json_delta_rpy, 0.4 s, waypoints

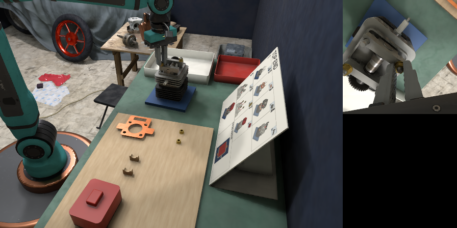R 597 45 959, 0 0 -100, -88 -47 0, 12. Camera 543 -861 1442, 8 77 -63, 100 -10 0

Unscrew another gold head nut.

{"arm": {"position": {"x": -0.3, "y": -0.1, "z": 0.0}, "rotation": {"roll": -0.4, "pitch": 0.4, "yaw": 49.9}, "grip": 0.06}}
